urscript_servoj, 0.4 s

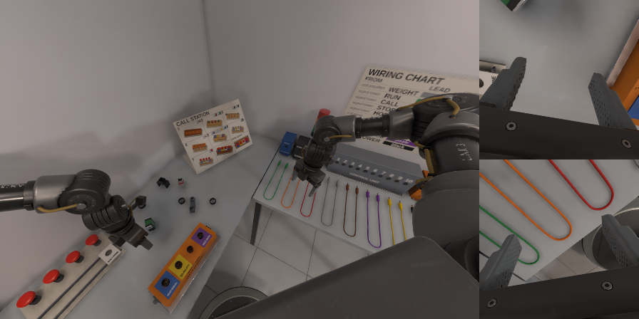R joints 97 56 -121 108 -65 -4 35, 452 -410 872, 0 0 -100, -97 -25 0, 89. L joints 91 36 -118 119 -65 -12 -55, 423 248 855, 0 0 -100, -72 -69 0, 70. Torso joints 763. Base. Camera 128 -23 1461, 67 -21 -71, -29 -96 0
servoj([1.6844, 0.9771, -2.1070, 1.8861, -1.1337, -0.0691, 0.6185]) # right
rq_move(48) # right
servoj([1.5917, 0.6209, -2.0576, 2.0832, -1.1397, -0.2152, -0.9647]) # left
rq_move(93) # left
set_torso([0.763])
set_base([0.000, 0.000, 0.0000])

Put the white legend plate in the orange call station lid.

servoj([1.6825, 0.9761, -2.1077, 1.8853, -1.1321, -0.0708, 0.6186]) # right
servoj([1.6014, 0.8545, -2.0821, 1.9759, -1.1069, -0.1677, -1.2858]) # left
set_base([0.000, 0.000, 0.0002])
